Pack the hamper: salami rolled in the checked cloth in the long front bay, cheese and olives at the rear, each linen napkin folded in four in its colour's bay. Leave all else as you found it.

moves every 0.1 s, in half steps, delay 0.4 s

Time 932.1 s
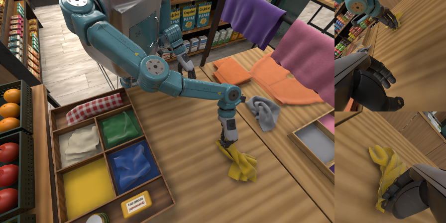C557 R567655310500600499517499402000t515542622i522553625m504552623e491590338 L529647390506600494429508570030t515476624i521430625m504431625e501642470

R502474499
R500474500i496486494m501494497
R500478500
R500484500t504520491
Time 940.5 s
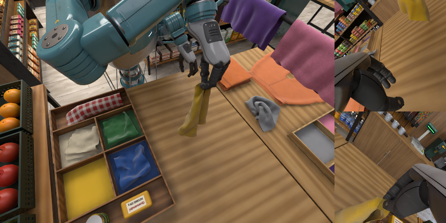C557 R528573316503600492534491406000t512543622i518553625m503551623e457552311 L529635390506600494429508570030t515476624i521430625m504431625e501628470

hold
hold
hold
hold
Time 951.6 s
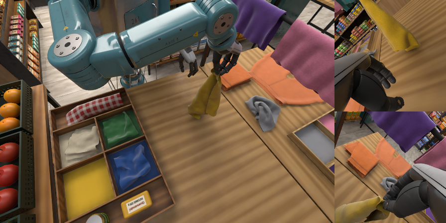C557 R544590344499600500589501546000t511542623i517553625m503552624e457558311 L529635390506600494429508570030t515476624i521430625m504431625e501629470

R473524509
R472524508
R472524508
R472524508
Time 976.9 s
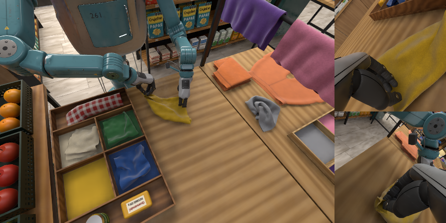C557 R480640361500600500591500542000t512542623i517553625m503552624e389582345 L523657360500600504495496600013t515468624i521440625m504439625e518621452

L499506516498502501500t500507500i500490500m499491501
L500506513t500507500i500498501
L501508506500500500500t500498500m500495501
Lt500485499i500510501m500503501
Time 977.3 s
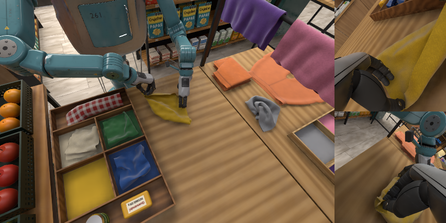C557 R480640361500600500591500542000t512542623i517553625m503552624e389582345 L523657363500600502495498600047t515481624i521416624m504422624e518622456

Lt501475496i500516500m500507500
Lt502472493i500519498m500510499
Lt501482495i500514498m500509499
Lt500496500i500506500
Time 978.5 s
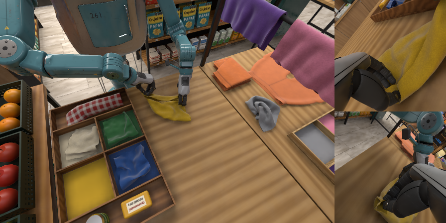C557 R480640361500600500591500542000t512542623i517553625m503552624e389582345 L523657364500600501495499600018t515464623i521432624m504430624e518622458

L499506503504500500500t500503501
L499504503506500499500
L499502503507500501500
L501502502507500501500
hold
L501504502504498500500
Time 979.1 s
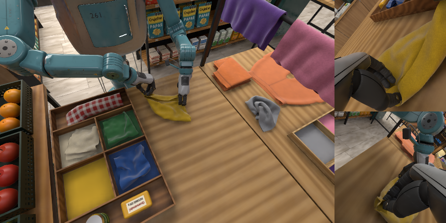C557 R480640361500600500591500542000t512542623i517553625m503552624e389582345 L523657365500600502495498600022t515467624i521430625m504430625e518622458

hold
L500504500t500501500
R500500500
hold
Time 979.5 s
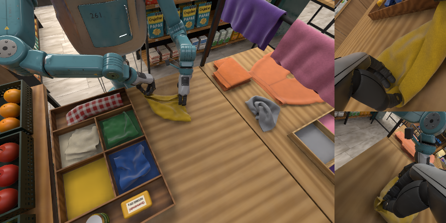C557 R480640361500600500591500542000t512542623i517553625m503552624e389582345 L523656365500600505495495600024t515469624i521429625m504430625e519621456

hold
L500502504t500501501i500498501m500499501
L500502509500500500500t500512502i500490502m500490502
L500504513t500527501i500479501m500479501
L499504516500500500500t500533499i500475499m500478500
L499506516500502500500t500525498i500478498m500477498
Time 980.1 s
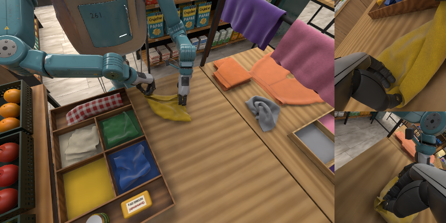C557 R480640361500600500591500542000t512542623i517553625m503552624e389582345 L523656365500600506495494600026t515470624i521428625m504430625e519621456

L499506516498502501500m500481498
L499504516i500497500m500485499
L499504516500500500500i500502500m500491499
L500502513m501497499
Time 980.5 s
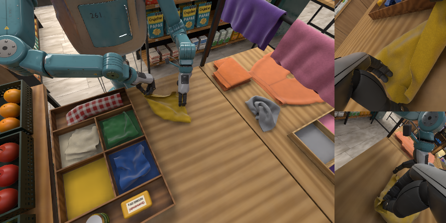C557 R480640361500600500591500542000t512542623i517553625m503552624e389582345 L523656368500600504495496600081t515501625i521403626m504408625e519622460

L499502516500500500500m501500500
L500502513498500501500m500503501
Lm500506501
L499502503m499507501
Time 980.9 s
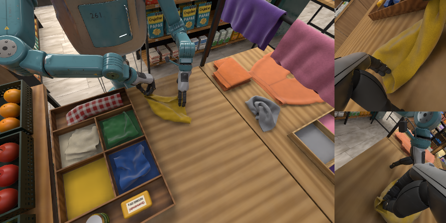C557 R480640361500600500591500542000t512542623i517553625m503552624e389582345 L522657371500600503496497600094t515506624i521401625m504392624e519622464

Lm500507501
L501504502
Lm500505501
Lm500504501
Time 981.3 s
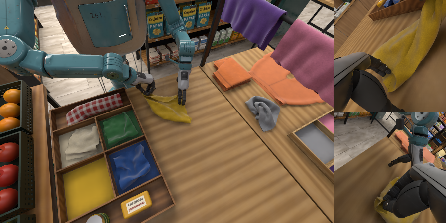C557 R480640361500600500591500542000t512542623i517553625m503552624e389582345 L522657373500600502496498600092t515506624i521401625m504397624e519622466

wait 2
L500496500502502499500m499503501
L499494498
L498490496503504501500
L498488496m500498500
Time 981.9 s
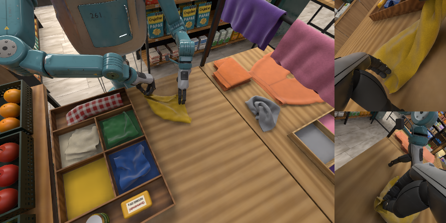C557 R480640361500600500591500542000t512542623i517553625m503552624e389582345 L522657373500600501496499600090t515506624i521401625m504401625e519622466

hold
hold
hold
L495498496500504500500t500493500i500507500m501505499
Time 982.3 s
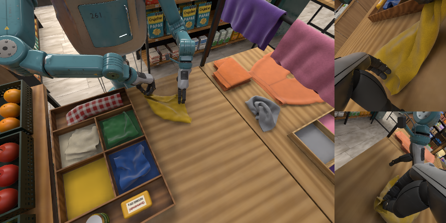C557 R480640361500600500591500542000t512542623i517553625m503552624e389582345 L522655372500600503498497600089t515506624i521401625m503403626e520621465

L491498491500506500500t500487500i500512500m501510499
L486498487498508501500t500487500i500513500m500512500
L484496486498512501500t500495500i500503500m500502500
L482496487497514499500t501483500i500511500m500506500
L483498489497512499500t500497500i500502500m500504500
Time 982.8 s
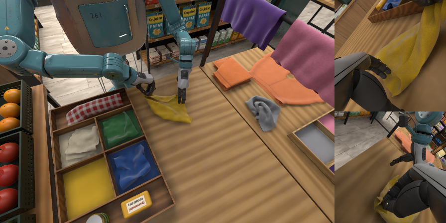C557 R480640361500600500591500542000t512542623i517553625m503552624e389582345 L521654372500600503500497600082t515502624i521405625m504404625e520621464

L486500491498512501500t500488500i500508500m500505500
L489500492500512500500t500505500i501497500m500501500
L490500494500512500500t500505500
L491500496498512501500i500496500
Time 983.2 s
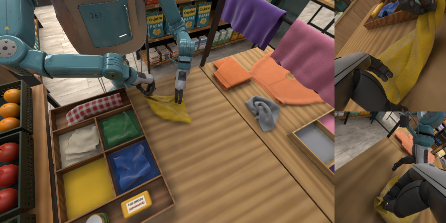C557 R480640361500600500591500542000t512542623i517553625m503552624e389582345 L518653369500600501508499600056t515487624i521418625m504413625e520621461

L495502498498510501500
L496506500498510501500
L496512502
L498514501500504500500
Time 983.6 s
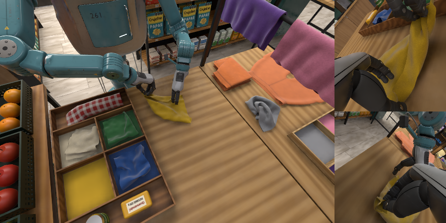C557 R480640361500600500591500542000t512542623i517553625m503552624e389582345 L516653367500600501516499599056t515488625i521417625m504416625e521620460

L498508501
hold
hold
hold
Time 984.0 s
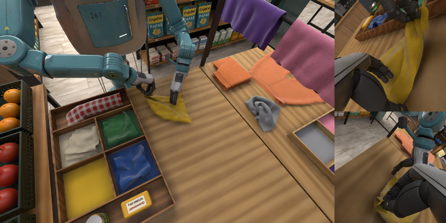C557 R480640361500600500591500542000t512542623i517553625m503552624e389582345 L515655367500600500523500597059t515490624i521416625m504416625e522620460

L501502502
L501502506
L503500510
L504500512
L502500512500498500500
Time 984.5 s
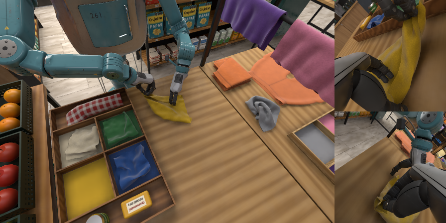C557 R480640361500600500591500542000t512542623i517553625m503552624e389582345 L515656367500600500524500597059t515490624i521416625m504416625e522620461

L503502514
L503502514
L504500512
L503500510
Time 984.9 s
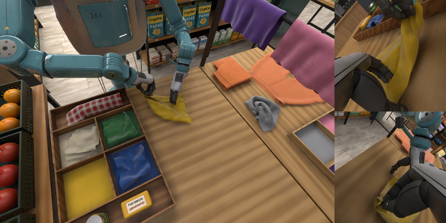C557 R480640361500600500591500542000t512542623i517553625m503552624e389582345 L515656370500600500523500597059t515490624i521416625m504416625e522620463

L502502508
hold
hold
hold
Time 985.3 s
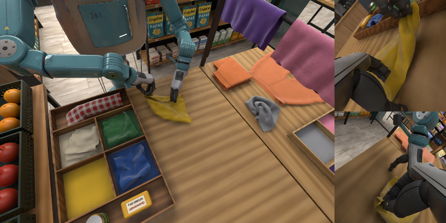C557 R480640361500600500591500542000t512542623i517553625m503552624e389582345 L516656372500600500523500597059t515490624i521416625m504416625e523620466

Lt500494500i500505500m500505500
hold
Li500505500m500505500
Lt500496500i500505500m500505500
Lt500496500i500505500m500505500
Lt500496500i500505500m500505500
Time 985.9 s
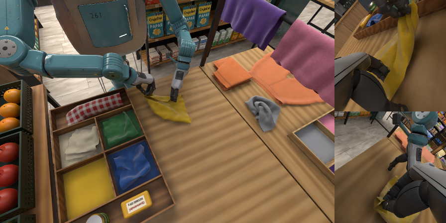C557 R480640361500600500591500542000t512542623i517553625m503552624e389582345 L516656373500600500523500597057t515489624i521417625m504417625e523620466

Lt500496500i500505500m500505500
Lt500496500i500505500m500505500
Lt500496500i500505500m500505500
Lt500496500i500505500m500505500
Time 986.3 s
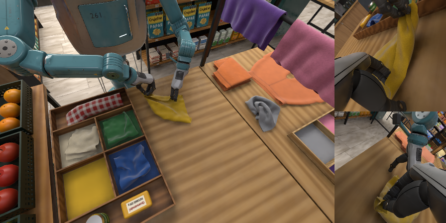C557 R480640361500600500591500542000t512542623i517553625m503552624e389582345 L516656373500600500523500597043t515482624i521425625m504425625e523620466

Lt500496500i500505500m500505500
Lt500495500i500505500m500505500
Lt500495500i500505500m500505500
Lt499495500i500505500m500505500
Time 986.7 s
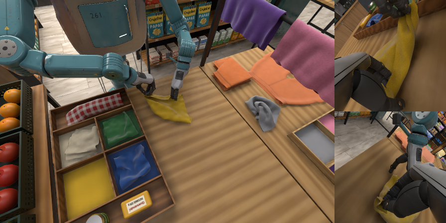C557 R480640361500600500591500542000t512542623i517553625m503552624e389582345 L516656373500600500523500597032t516478625i521431625m504431625e523620466

Lt499495500i500505500m500505500
Lt500495500i500505500m500505500
Lt500495500i500506500m500505500
Lt500495500i500506500m500505500
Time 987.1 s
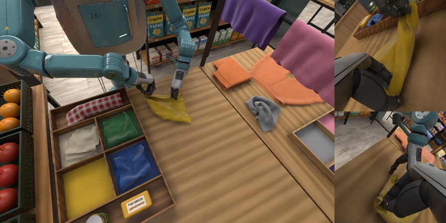C557 R480640361500600500591500542000t512542623i517553625m503552624e389582345 L516656373500600500523500597020t516472625i521437626m504437625e523620466

Lt500495500i500506500m500505500
Lt500494500i500506500m500505500
Lt500494500i500507499m500506500
L503500501t500494499m500506499
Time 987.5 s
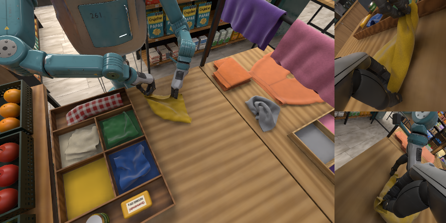C557 R480640361500600500591500542000t512542623i517553625m503552624e389582345 L516656373500600500523500597008t515467625i521444626m504443626e523620466

L505500502t500492499m500506499
L505500502t500493498i500504499m500501499
L505500502t500489496i499507497m500502498
Lt501485495i499510496m500504497
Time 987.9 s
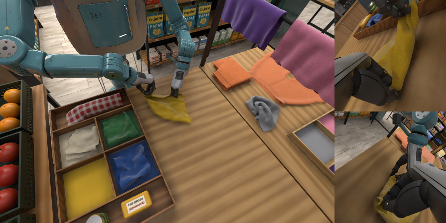C557 R480640361500600500591500542000t512542623i517553625m503552624e389582345 L516656373500600500523500597000t515463625i521449626m504449626e523620466

L504500500t501485495m500504498
L505500502
hold
hold
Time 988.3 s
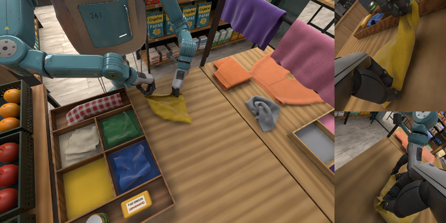C557 R480640361500600500591500542000t512542623i517553625m503552624e389582345 L517656373500600500523500597000t515462625i521451625m504451625e523619467

hold
hold
hold
hold
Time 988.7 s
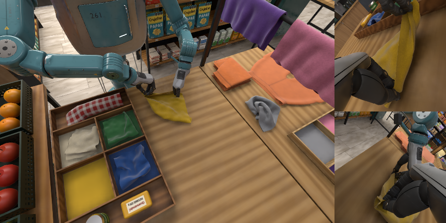C557 R480640361500600500591500542000t512542623i517553625m503552624e389582345 L518656373500600500523500597000t513462625i521454624m504451625e524619467

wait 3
Lt504478492i498509496m501506497
Lt505470487i498515493m501509496
Lt505469487m501509495
Li499516492
hold
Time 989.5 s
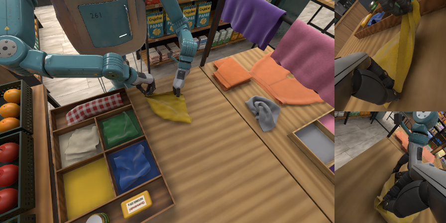C557 R480640361500600500591500542000t512542623i517553625m503552624e389582345 L518656373500600500523500597000t513462625i521453624m504451625e524619467

hold
hold
hold
hold
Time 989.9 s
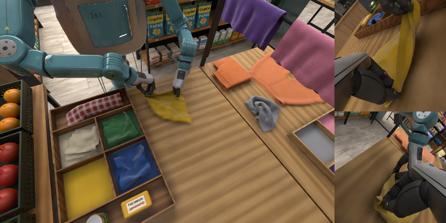C557 R480640361500600500591500542000t512542623i517553625m503552624e389582345 L518656373500600500523500597000t513460625i521454624m504450625e524619467

L500496500500498500500
L502490499
L502482499500496500500
L502476499500496500500
L501474497500496500500
L503476496500496500500
L502476499500496500500
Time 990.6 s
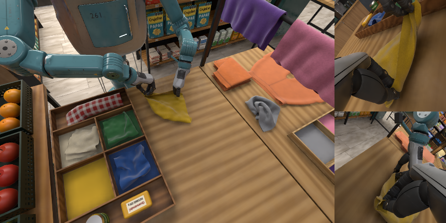C557 R480640361500600500591500542000t512542623i517553625m503552624e389582345 L518655373500600500522500598000t513460625i521454624m504450625e524619467

L502476499500496500500
L502480499500496500500
L501486497
L502492499
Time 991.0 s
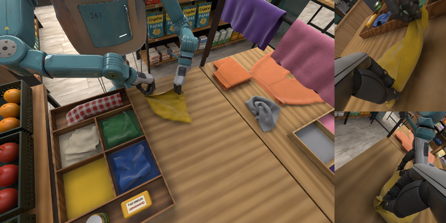C557 R480640361500600500591500542000t512542623i517553625m503552624e389582345 L518650373500600500519500598000t513460625i521454624m504450625e525618466

hold
L500500500
hold
hold
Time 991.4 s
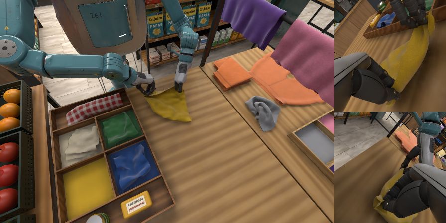C557 R480640361500600500591500542000t512542623i517553625m503552624e389582345 L519645372500600500516500599000t513460625i521454624m504450625e526618464

R501494497 L501494497500498500500
R503490494 L503486496
R505484488497502499500 L505478493498498501500
R508478485 L506472490498496501500
R507476483 L506470490498496501500
R508476485 L506470490498496501500
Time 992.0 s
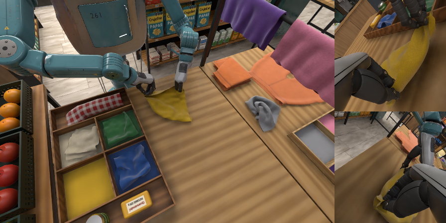C557 R480639361500600500591500542000t512542623i517553625m503552624e389582344 L519644372500600500516500599000t513460625i521454624m504450625e526618464

R507476483497502499500 L508470489498496501500
R508476485 L507470487497496499500
R508476485 L507470487
R508478485 L507472487498498501500
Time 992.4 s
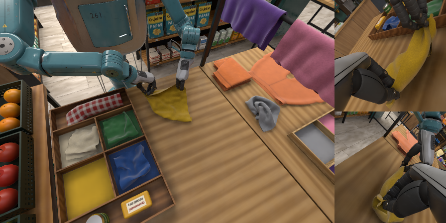C557 R482635357500600499591500541000t512542623i517553625m503552624e390579344 L520639370500600499513501599000t513460625i521454624m504450625e527616461

R507478483497502499500 L508472489498496501500
R507476483 L508470489498496501500
R508476485 L507468487497496499500e501496479
R508478485 L507472487497496499500
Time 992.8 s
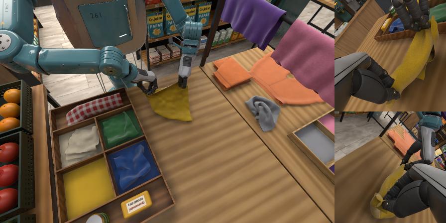C557 R483630354501600498591500540000t512542623i517553625m503552624e391577343 L521633368500600497511503599000t513460625i521454624m504450625e529615458

R507478483497502499500 L508472489
R507476483 L508472489498498501500
R508476485 L509470486496496502500
R508476485499502498500 L509470486
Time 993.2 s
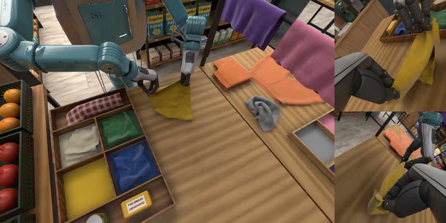C557 R485625351501600497592500540000t512542623i517553625m503552624e392575343 L523626365500600496508504600000t513460625i521453624m504450625e530614454

R507478483497502499500 L510472488497496499500
R507478483497502499500 L508472489497496499500
R510478484497502499500 L507472487497496499500
R509476482 L509470486498496501500
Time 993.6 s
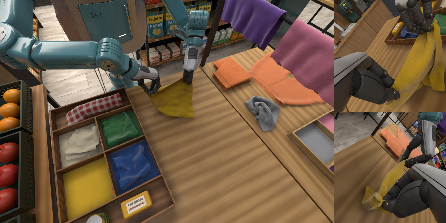C557 R487619347502600496592500539000t512542623i517553625m503552624e394572342 L525619362499600494506507600000t514460625i521453624m504450625e531612448

R507476483497502499500 L509472486496494502500
R508478485497502499500 L510472488496494500500
R507478483 L510472488497496499500
R507478483497502499500e508480498 L509472486497496499500
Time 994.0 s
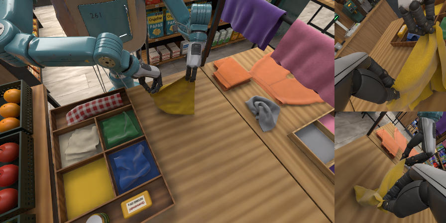C557 R488615344503600494593500538000t512542623i517553625m503552624e395570342 L526614360500600492503508600000t514460625i521453624m504450625e532610445

R509478482497504499500 L509472486497496499500
R507478483 L510472486497496499500
R507478483497502499500 L510470486496496500500
R507478483497504499500 L511472487496494502500
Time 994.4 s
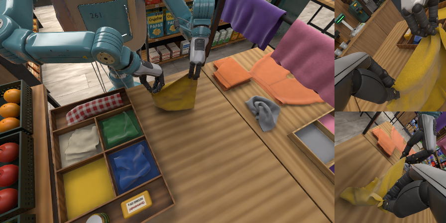C557 R490609340503600492593500537000t512542623i517553625m503552624e397566342 L528607356500599490499510599000t514460625i521453624m504450625e533607440

R509478482 L511472487498494501500
R509478482497502499500 L510470486497496499500
R506480481497502499500 L510472486497496499500
R506480481498504501500 L511474487496496500500
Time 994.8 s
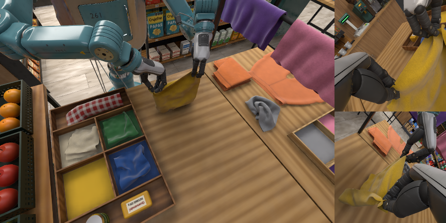C557 R492605337503600491594500535000t512542623i517553625m503552624e399563342 L530602354500599488497512599000t514460625i521453624m504450625e534604437

R505484484 L511478490496496500500
R503488489497502499500 L508484494
R501496493 L504490495
hold
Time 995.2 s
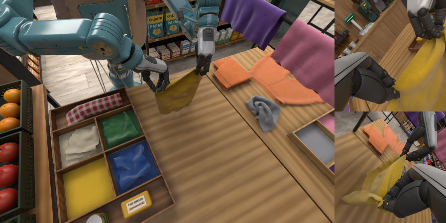C557 R494600333504599490594500534000t512542623i517553625m503552624e401561343 L532596350501599486493514599000t514460625i521453625m504450625e535601433

hold
R497502499
hold
hold
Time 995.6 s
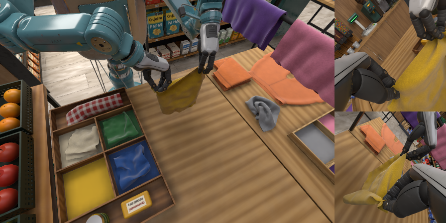C557 R495597331505599488595499533000t512542623i517553625m503553625e403559343 L533592348501599484491516598000t514460625i521453625m504450625e535599430

hold
hold
hold
hold
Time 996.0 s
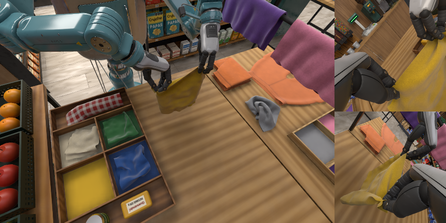C557 R495597331505599488595499533000t512542623i517553625m503552625e403559343 L533592348501599484491516598000t514460625i521453625m504450625e535599430

hold
hold
hold
hold
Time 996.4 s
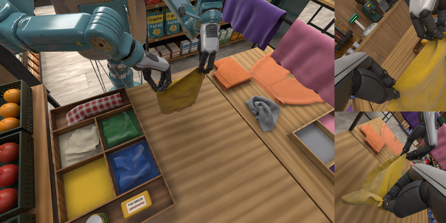C557 R495597331505599488595499533000t512542623i517553625m503552625e403559343 L533592348501599484491516598000t514460625i521453625m504450625e535599430

hold
hold
hold
hold
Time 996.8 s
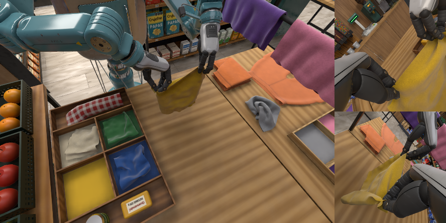C557 R495597331505599488595499533000t512542623i517553625m503552625e403559343 L533592348501599484491516598000t514460625i521453625m504450625e535599430

hold
hold
hold
hold
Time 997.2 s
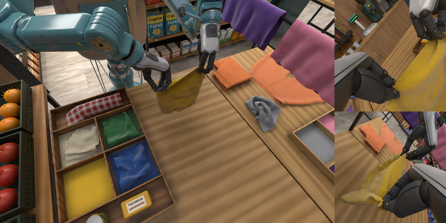C557 R495597331505599488595499533000t512542623i517553625m503552625e403559343 L533592348501599484491516598000t514460625i521453625m504450625e535599430

hold
hold
hold
hold
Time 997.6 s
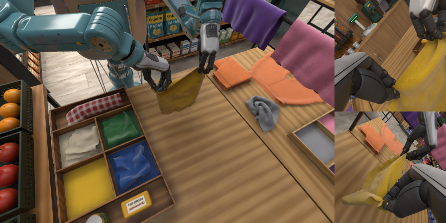C557 R495597331505599488595499533000t512542623i517553625m503552625e403559343 L533592348501599484491516598000t514460625i521453625m504450625e535599430

hold
hold
L501500502500498500500
L498500501500496500500
